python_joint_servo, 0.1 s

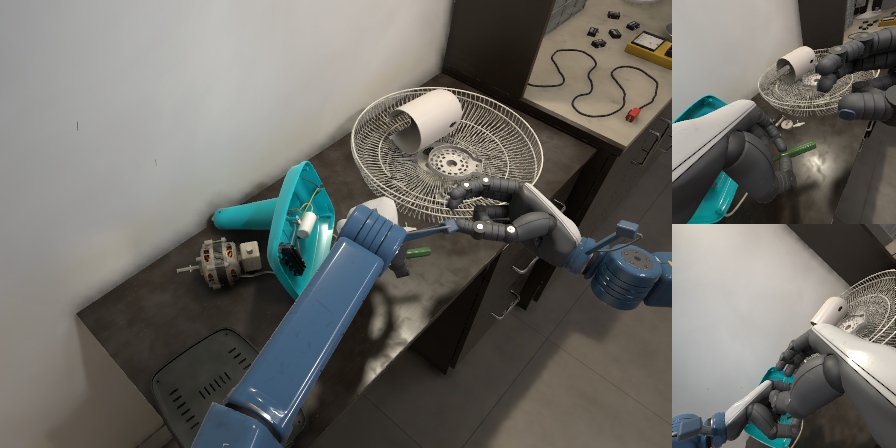R joints -16 46 -23 137 -49 -39 168, 585 -198 974, 71 71 -1, 71 -71 1, 38, tips 22 37 177, 34 96 178, 9 96 178, -14 57 94, -31 56 85. L joints 63 27 -81 103 52 -52 51, 657 -133 842, -18 -28 -94, -82 57 -1, 1, tips 25 -49 155, 26 -80 157, 9 -63 94, -14 -59 84, -31 -58 76. Torso joints 363. Camera 324 402 1636, 45 -48 -75, -72 -69 2
right.servo_j([-0.283, 0.801, -0.409, 2.394, -0.859, -0.676, 2.925])
right.gripper.move(0.038)
right.move_thumb(0.022, 0.037, 0.177)
right.move_index(0.034, 0.096, 0.178)
right.move_middle(0.009, 0.096, 0.178)
right.move_ring(-0.014, 0.057, 0.094)
right.move_little(-0.031, 0.056, 0.085)
left.servo_j([1.103, 0.463, -1.422, 1.802, 0.904, -0.904, 0.896])
left.gripper.move(0.001)
left.move_thumb(0.025, -0.049, 0.155)
left.move_index(0.026, -0.080, 0.157)
left.move_middle(0.009, -0.063, 0.094)
left.move_ring(-0.014, -0.059, 0.084)
left.move_little(-0.031, -0.058, 0.076)
torso.move(0.363)

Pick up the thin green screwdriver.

right.servo_j([-0.285, 0.799, -0.408, 2.391, -0.864, -0.673, 2.928])
right.move_ring(-0.014, 0.058, 0.094)
right.move_little(-0.030, 0.056, 0.085)
left.servo_j([1.182, 0.481, -1.415, 1.806, 1.066, -0.914, 0.788])
left.gripper.move(0.000)
left.move_thumb(0.026, -0.057, 0.152)
left.move_index(0.028, -0.072, 0.153)
left.move_middle(0.009, -0.063, 0.093)
left.move_ring(-0.014, -0.059, 0.083)
left.move_little(-0.030, -0.058, 0.076)
torso.move(0.364)
